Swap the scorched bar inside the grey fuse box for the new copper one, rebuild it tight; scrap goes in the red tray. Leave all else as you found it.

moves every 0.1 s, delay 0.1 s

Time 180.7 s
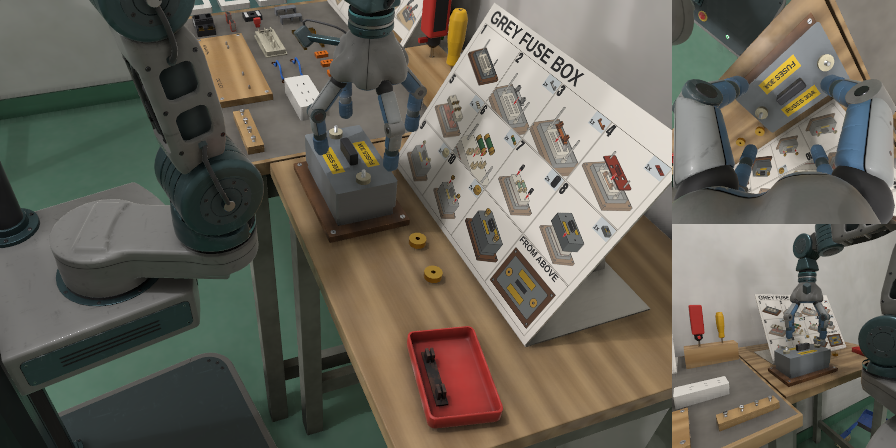C541 R512626444500600500589500545119t500432657i570500657m500571658r429500658e449557408

R530503471500486500500t500513500i488500500m500488500r511500500
R529504468500485499500t500512500i488500500m500488500r511500500
R525504465500485499500t500512500i488500500m500488500r512500500
R521504462500485499500t500512500i488500500m500488500r512500500
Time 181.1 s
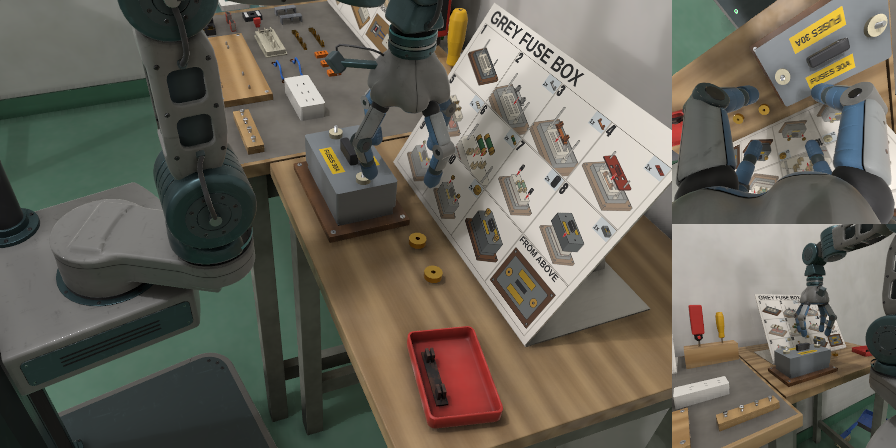C541 R522627432500600500579500561094t500446657i558500657m500559658r440500658e455556407

R516504460499485499500t500512500i488500500m500488500r512500500
R512505459499486499500t500512500i488500500m500488500r512500500
R509507462500487500500t500512500i488500500m500488500r512500500
R507510466500489500500t500512500i488500500m500488500r513500500
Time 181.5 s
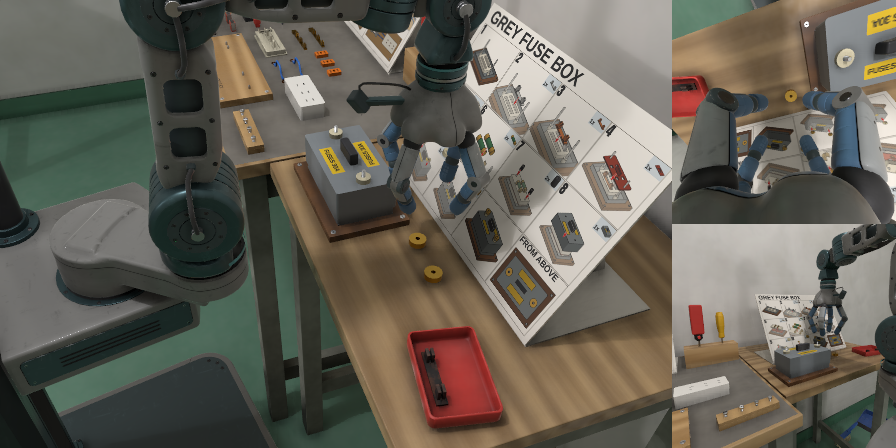C541 R529630414500600500563500578062t500463657i542500657m500543658r456500658e459556401

R506514473499491499500t500511500i488500500m500488500r513500500
R504519480499493499500t500505500i488500500m500488500r513500500
R503522487500495500500t500504500i495500500m500493500r507500500
R501523493500498500500i495500500m500494500r506500500
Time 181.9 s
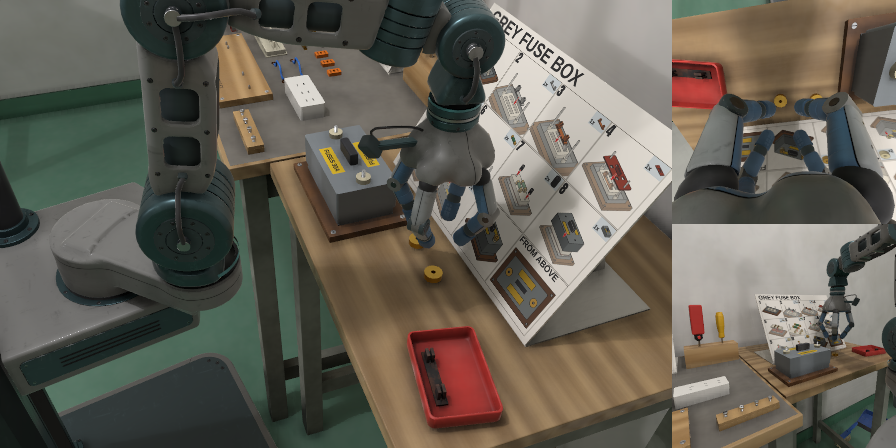C541 R531636405500600500554500584041t500472657i530500658m500531658r469500658e460557398

R500520498t500504499i495500498m500495498r506500498
R500518500t500512495i481500492m500482492r519500492
R500515500t500504499i494500498m500493498r507500498
R500511500t500508496i487500494m500486494r514500494
